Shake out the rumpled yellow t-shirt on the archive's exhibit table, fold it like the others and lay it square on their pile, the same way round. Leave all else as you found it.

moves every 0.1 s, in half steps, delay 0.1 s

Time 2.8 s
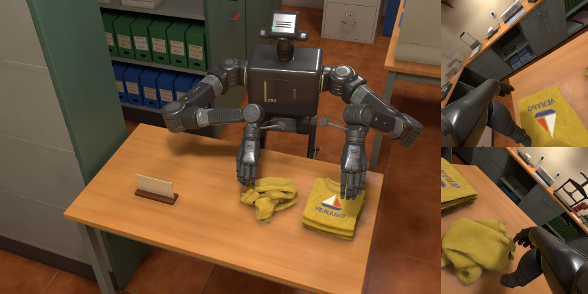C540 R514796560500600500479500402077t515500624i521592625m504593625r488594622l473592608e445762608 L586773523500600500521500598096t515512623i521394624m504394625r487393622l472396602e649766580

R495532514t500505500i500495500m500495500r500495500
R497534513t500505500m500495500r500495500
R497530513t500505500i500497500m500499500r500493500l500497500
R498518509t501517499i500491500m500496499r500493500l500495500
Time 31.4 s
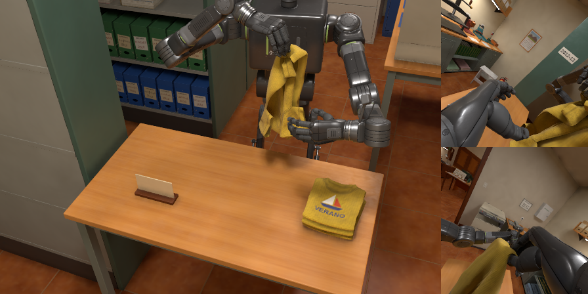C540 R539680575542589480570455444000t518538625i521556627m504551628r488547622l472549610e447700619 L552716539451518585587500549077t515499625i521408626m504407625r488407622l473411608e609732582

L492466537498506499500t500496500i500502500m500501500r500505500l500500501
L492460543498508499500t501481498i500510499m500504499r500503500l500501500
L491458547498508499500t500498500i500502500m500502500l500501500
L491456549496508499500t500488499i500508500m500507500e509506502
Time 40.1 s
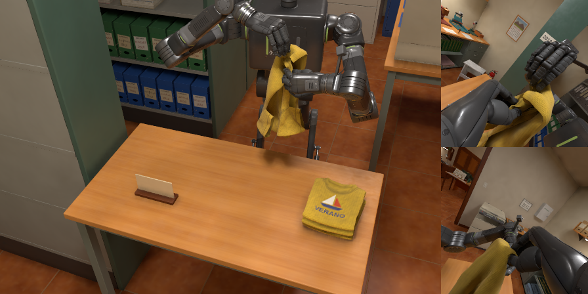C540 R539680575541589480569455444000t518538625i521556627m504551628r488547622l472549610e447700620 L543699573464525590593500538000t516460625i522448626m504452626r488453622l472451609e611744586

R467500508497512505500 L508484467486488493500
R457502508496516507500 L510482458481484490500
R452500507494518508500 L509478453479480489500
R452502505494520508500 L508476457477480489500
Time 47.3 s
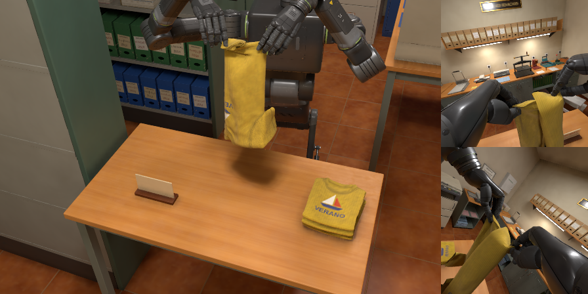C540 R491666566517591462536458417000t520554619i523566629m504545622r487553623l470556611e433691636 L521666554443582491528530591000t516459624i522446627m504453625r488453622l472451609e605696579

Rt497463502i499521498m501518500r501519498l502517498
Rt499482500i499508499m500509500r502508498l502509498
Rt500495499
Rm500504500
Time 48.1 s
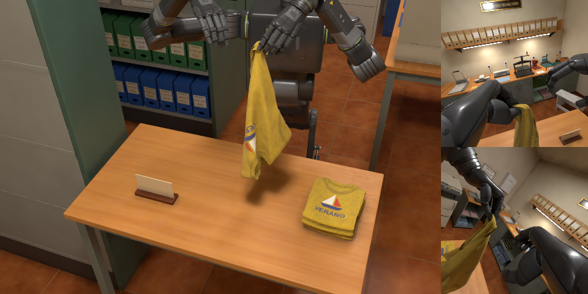C540 R491666566517591462536458416057t515511624i521583626m504583626r488583622l472585609e433691637 L522666554443582491528530591000t516459624i522446627m504453625r488453622l472451609e605696579

hold
R504498501
R507496502
hold
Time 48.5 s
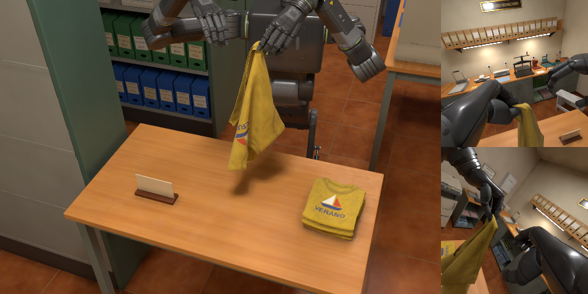C540 R491666566517591462536458416057t515511624i521583626m504583626r488583622l472585609e433690636 L522666554443582491528530591000t516459624i522446627m504453625r488453622l472451609e605696579

hold
R504498501
hold
hold
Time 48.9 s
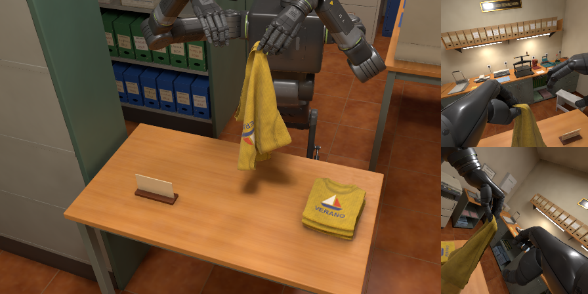C540 R491666566517591462536458416057t515511624i521583626m504583626r488583622l472585609e433690636 L522666554443582491528530591000t516459624i522446627m504453625r488453622l472451609e605696579

hold
hold
hold
hold
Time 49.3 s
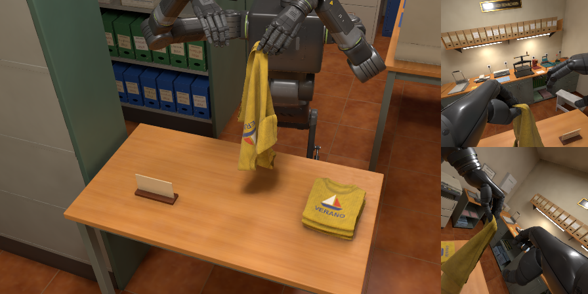C540 R491666566517591462536458416057t515511624i521583626m504583626r488583622l472585609e433690636 L522666554443582491528530591000t516459624i522446627m504453625r488453622l472451609e605696579

hold
hold
R492492508500504500500t500497500i500503500m500503500r500503500l500503500
R479484513500506500500t500492500i500508500m500508500r500508500l501505500
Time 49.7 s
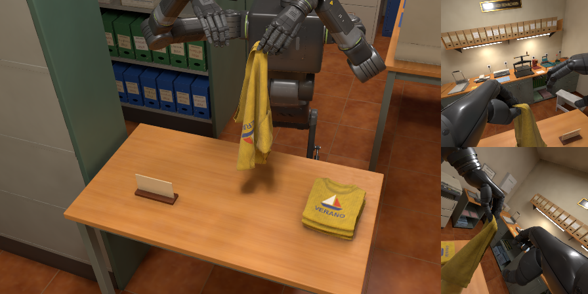C540 R491666566517591462536458416057t515511624i521583626m504583626r488583622l472585609e433690636 L522666554443582491528530591000t516459624i522446627m504453625r488453622l472451609e605696579

R460476520500508500500
R446472525500510500500l501502500
R440478525501512496500l500503499
R442488522503514489500
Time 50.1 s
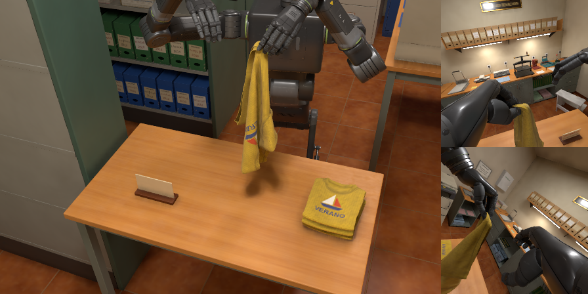C540 R482662569515591461530458414072t515503624i521591626m504590626r487591622l473591609e430689641 L522666554443582491528530591000t516459624i522446627m504453625r488453622l472451609e605696579

R442498516505516480500
R444506514507516471500
R447514511508516467500
R449522512510516465500
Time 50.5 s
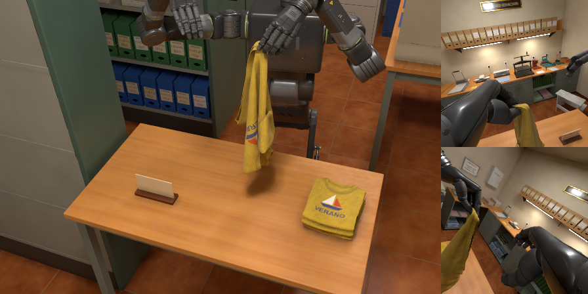C540 R472662572522590462517458411073t515503624i521591626m504591626r487591622l473593608e427692646 L522666554443582491528530591000t516459624i522446627m504453625r488453622l472451609e605696579

R451530512510516465500
R456538513510516465500
R460546512510516465500
R462554511510516465500
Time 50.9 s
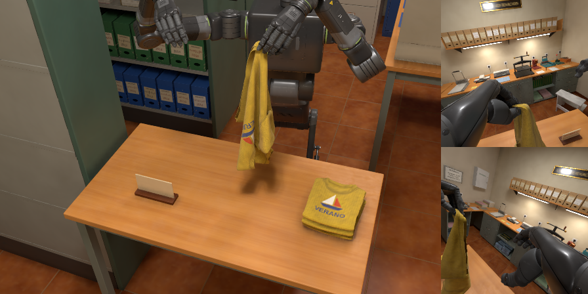C540 R462668574542584465495463407073t515503624i521591626m504591626r488591622l473593608e421701657 L522666554443582491528530591000t516459624i522446627m504453625r488453622l472451609e605696579

R467562508508514467500
R475562508507514469500
R483556506506512476500
R489540505504508483500
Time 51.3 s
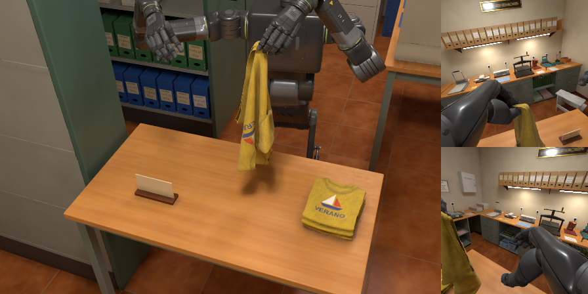C540 R456679575554576465481470406073t515503624i521591626m504591626r488591622l473593608e418707667 L522666554443582491528530591000t516459624i522446627m504453625r488453622l472451609e605696579

R497522503502504491500
hold
hold
hold
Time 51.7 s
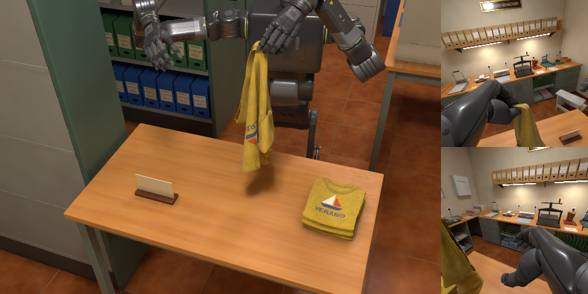C540 R455685576559572464475474407073t515503624i521591626m504591626r488591622l473593608e417709673 L522666554443582491528530591000t516459624i522446627m504453625r488453622l472451609e605696579

hold
hold
hold
hold
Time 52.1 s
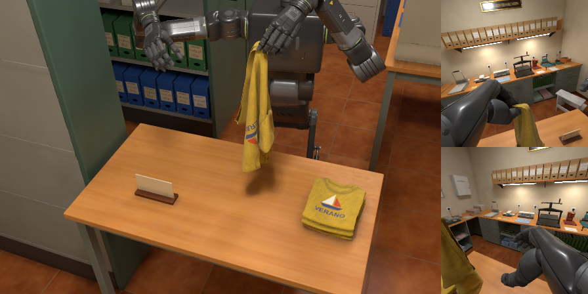C540 R455685576559572464475474407073t515503624i521591626m504591626r488591622l473593608e417709673 L522666554443582491528530591000t516459624i522446627m504453625r488453622l472451609e605696579

hold
hold
hold
hold
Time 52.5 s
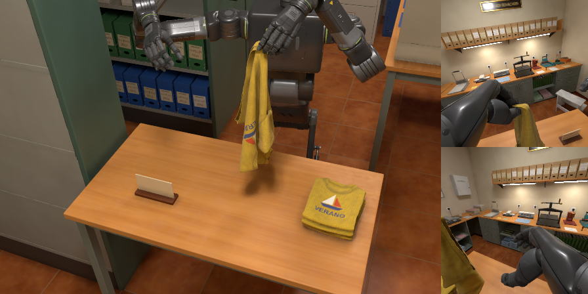C540 R455685576559572464475474407073t515503624i521591626m504591626r488591622l473593608e417709673 L522666554443582491528530591000t516459624i522446627m504453625r488453622l472451609e605696579

hold
hold
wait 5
R505496503500500498500
R509496504501498496500
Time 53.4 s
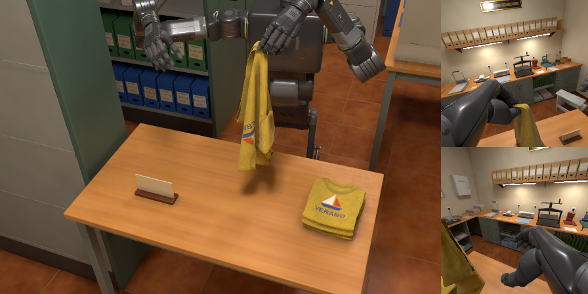C540 R455685576559572464475474407073t515503624i521591626m504591626r488591622l473593608e417709673 L522666554443582491528530591000t516459624i522446627m504453625r488453622l472451609e605696579

R515494504502498489500e499496504
R522492507502496483500e499496506
R527490510505496476500e498498511
R533486510505494470500e498500511
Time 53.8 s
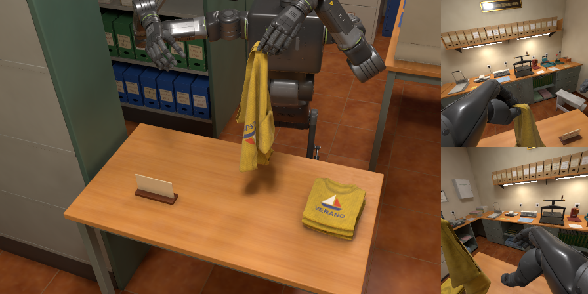C540 R458683577567566466474478406073t515503624i521591626m504591626r488591622l473593608e417709674 L522666554443582491528530591000t516459624i522446627m504453625r488453622l472451609e605696579

R540484511507492461500e498500511
R543478514509490453500e499500513
R543474516512490448500
R542468519514492441500
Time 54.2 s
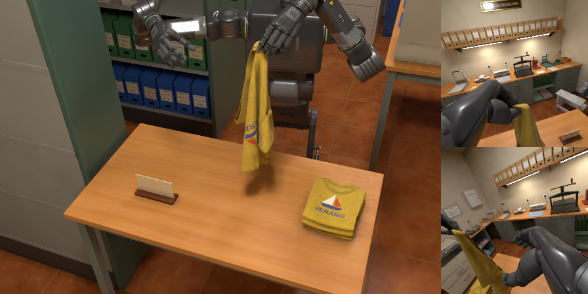C540 R466679579585545474475492403073t515503624i521591626m504591626r488591622l473593608e416709676 L522666554443582491528530591000t516459624i522446627m504453625r488453622l472451609e605696579

R540462519519492434500e498502517
R533458519522492429500e498498519
R525452519527492424500e499498521
R514448515531492416500e499502521
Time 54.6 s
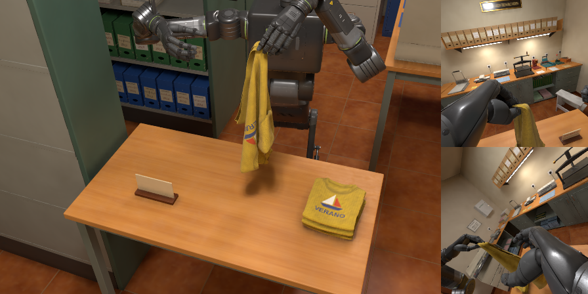C540 R473670583598505483482516403073t515503624i521591626m504591626r488591622l473593608e416709679 L522666554443582491528530591000t516459624i522446627m504453625r488453622l472451609e605696579

R502448510536492411500e499500521
R490450502539492406500e499500521
R474454496544492403500e499498523
R460462489550494399500
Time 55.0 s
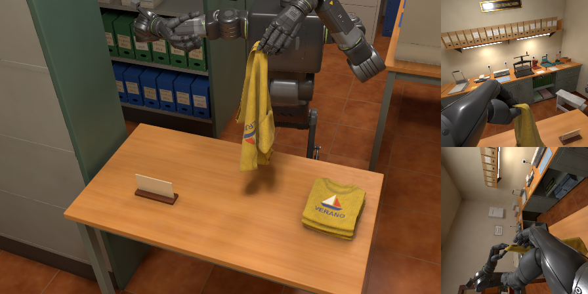C540 R470659583585450481507545411073t515503624i521591626m504591626r488591622l473593608e416709683 L522666554443582491528530591000t516459624i522446627m504453625r488453622l472451609e605696579

R446474482554494399500
R436490474557496394500
R426506468558496391500
R421528464560498391500
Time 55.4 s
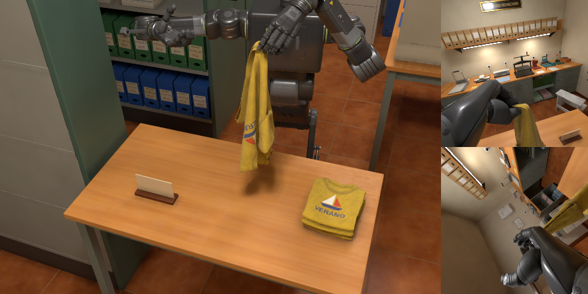C540 R456655577536417457548556432073t515503624i521591626m504591626r488591622l473593608e416709687 L522666554443582491528530591000t516459624i522446627m504453625r488453622l472451609e605696579

R421550464562498390500
R424570465564500392500
R429590470564502390500
R439604478562504392500
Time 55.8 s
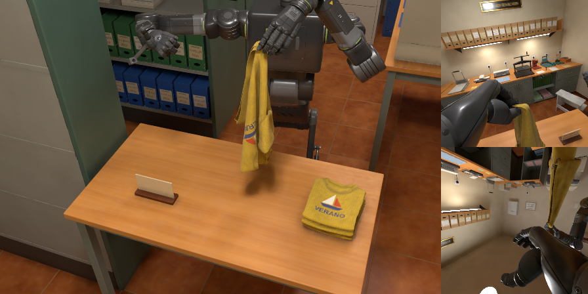C540 R438669569479438424582531452073t515503624i521591626m504591626r488591622l473593608e417708692 L522666554443582491528530591000t516459624i522446627m504453625r488453622l472451609e605696579

R450620488564506392500
R463628499563506396500
R476634510562510401500
R486634520561512405500e503492522
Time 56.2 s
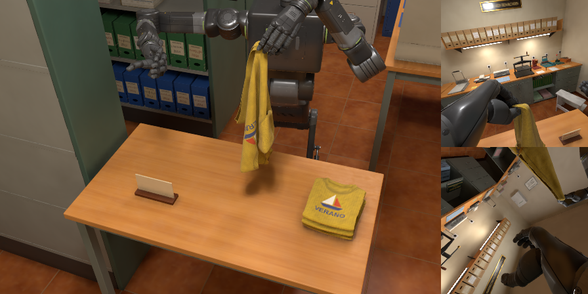C540 R429693567454492412589494454073t515503624i521591626m504591626r488591622l473593608e417707695 L522666554443582491528530591000t516459624i522446627m504453625r488453622l472451609e605696579

R497630532560514409500e503496520 Le496500499
R508622541557516414500
R518610547554516419500
R525598552552516426500
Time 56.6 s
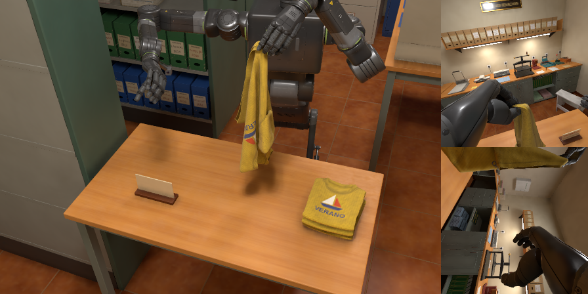C540 R429723575463559429567464435073t515503624i521591626m504591626r488591622l473593608e418704701 L522666554443582491528530591000t516459624i522446627m504453625r488453622l472451609e605697579

R529586553549516432500e501496514
R527574553545516440500e501500512
R519566551541516447500
R500560551539518458500
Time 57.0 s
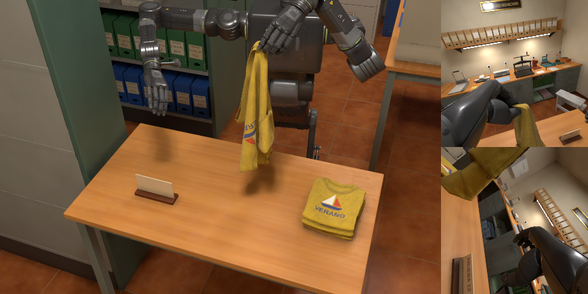C540 R434738585485586452546463419073t515503624i521591626m504591626r488591622l473593608e418704703 L522666554443582491528530591000t516459624i522446627m504453625r488453622l472451609e605697579

R478560553537520466500
R461552551533520475500
R456546548529516483500
R462532538522512489500
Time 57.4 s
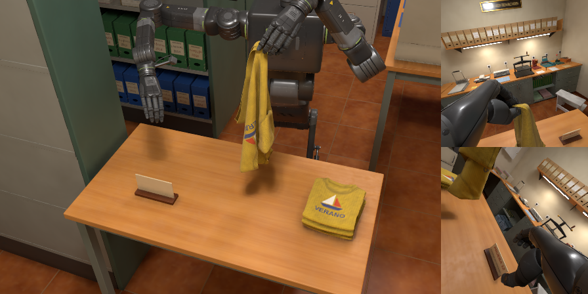C540 R428752597502597477526477406073t515503624i521591626m504591626r488591622l473593608e420702707 L522666554443582491528530591000t516459624i522446627m504453625r488453622l472451609e605696579

R474520527513508493500
R489510515507506496500
R498502507
R502498501500500502500
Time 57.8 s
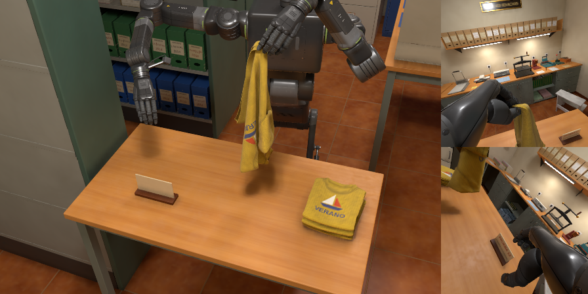C540 R425755600505598483521482404073t515503624i521591626m504591626r488591622l473593608e420701708 L522666554443582491528530591000t516459624i522446627m504453625r488453622l472451609e605696579

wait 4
R502496500
hold
hold
hold
L504498501498504500500
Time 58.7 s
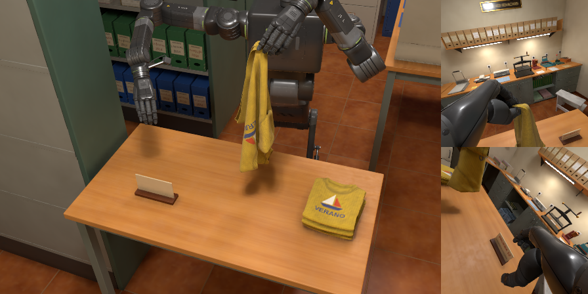C540 R425755600504598483522483404073t515503624i521591626m504591626r488591622l473593608e420701708 L522666554443582491528530591000t516459624i522446627m504453625r488453622l472451609e605696579

L506498501498510499500
L510498500497518495500
L512498499496524493500
L512500499494528493500
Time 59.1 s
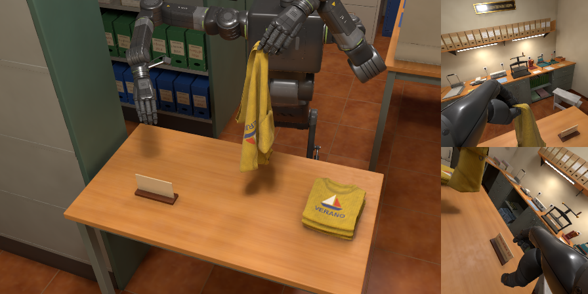C540 R425755600504598483522482404073t515503624i521591626m504591626r488591622l473593608e420701708 L522666554444583495536530588000t516459624i522446627m504453625r488453622l472451609e606697579

L513500501494530493500
L513498501494530493500
L513500501494532491500
L512500499494532491500
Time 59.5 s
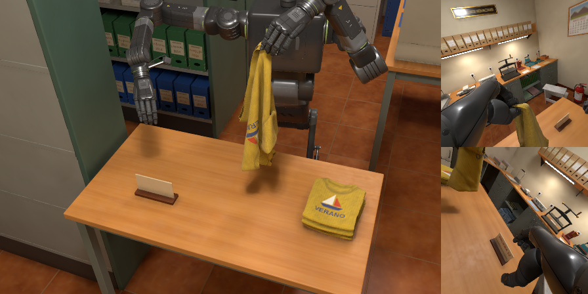C540 R425755600504598483522482404073t515503624i521591626m504591626r488591622l473593608e420701708 L525666555449586503557531576000t516459624i522446627m504453625r488453622l472451609e607698578

L512500499494532491500
L513498501496530493500
L513498501496530493500
L513498501494530493500
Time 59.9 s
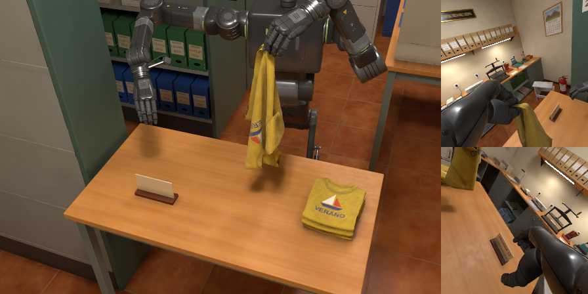C540 R425755600504598483522483404073t515503624i521591626m504591626r488591622l473593608e420701708 L526667555454588510571530563000t516458624i522446627m504453625r488453622l472451609e607697578

L513498501494532491500
L513498501494532491500
L511500502494532491500e499474504
L511500502494530493500e505474505
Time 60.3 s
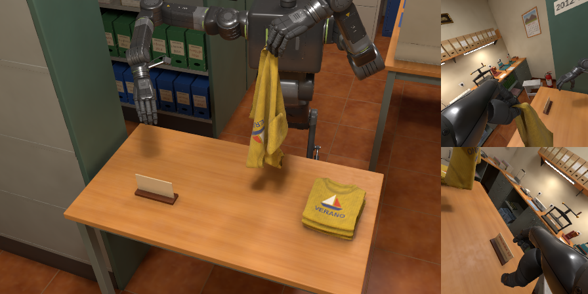C540 R425755600504598483522483404073t515503624i521591626m504591626r488591622l473593608e420701708 L529667555463592515586527543000t516458624i522446627m504453625r488453622l472451609e605694579

L513498501494530491500e498472507
L513500503494532491500e491470506
L511500503494532491500e494464508
L513500501496530491500e497464511
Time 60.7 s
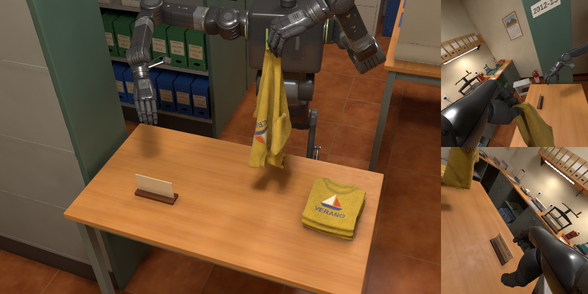C540 R425755600504598483522483404073t515503624i521591626m504591626r488591622l473593608e420701708 L531667555472594518595523523000t516458624i522446627m504453625r488453622l472451609e605688580

L513498501496530493500e490460511
L511498503494532493500e484460512
L511498503494532493500e481458515
L511500503494530491500e480458517
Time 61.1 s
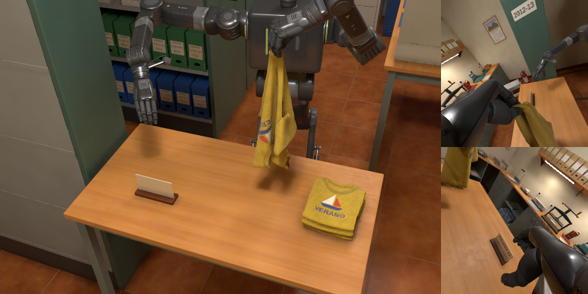C540 R425755600504598483522483404073t515503624i521591626m504591626r488591622l473593608e420701708 L532668555480596520598519504000t516458624i522446627m504453625r488453622l472451609e603682582

L511498502494526493500e475460516
L509498502495522495500e477470514
L509498502497516495500
hold
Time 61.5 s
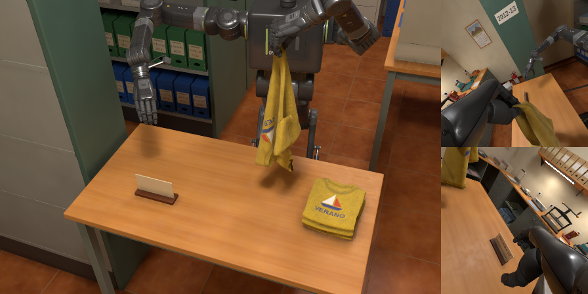C540 R425755600504598483522482404073t515503624i521591626m504591626r488591622l473593608e420701708 L534668555489597519598514486000t516458624i522446627m504453625r488453622l472451609e598674585

hold
hold
hold
hold
hold
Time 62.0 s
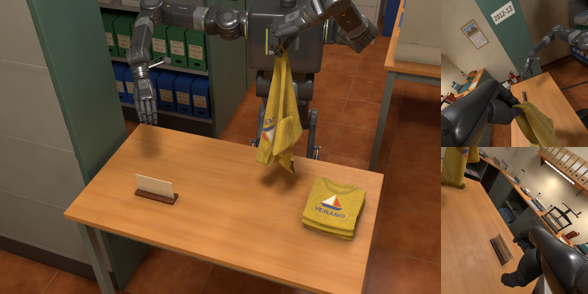C540 R425755600504598483522483404073t515503624i521591626m504591626r488591622l473593608e420701708 L535668555490598519598513485000t516458624i522446627m504453625r488453622l472451609e598674586

hold
hold
hold
hold
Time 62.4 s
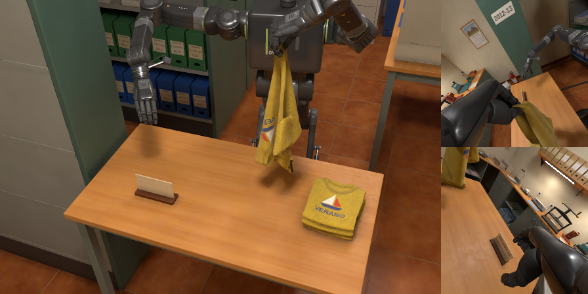C540 R425755600504598483522483404073t515503624i521591626m504591626r488591622l473593608e420701708 L534668555490598519598513485000t516458624i522446627m504453625r488453622l472451609e598674586

hold
L506498501
hold
hold
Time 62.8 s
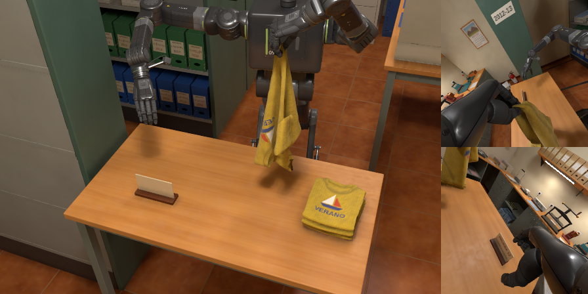C540 R425755600504598483522483404073t515503624i521591626m504591626r488591622l473593608e420701708 L535668555490598519598513485000t516458624i522446627m504453625r488453622l472451609e598674586

hold
hold
hold
hold
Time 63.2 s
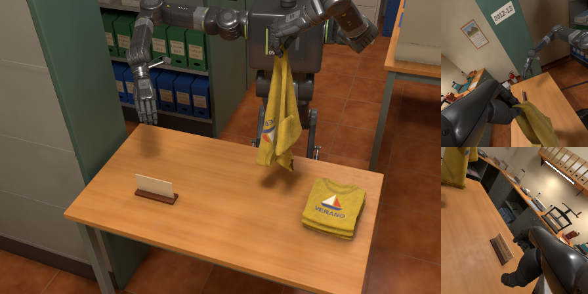C540 R425755600504598483522483404073t515503624i521591626m504591626r488591622l473593608e420701708 L535668555490598519598513485000t516458624i522446627m504453625r488453622l472451609e598674586

hold
hold
hold
hold
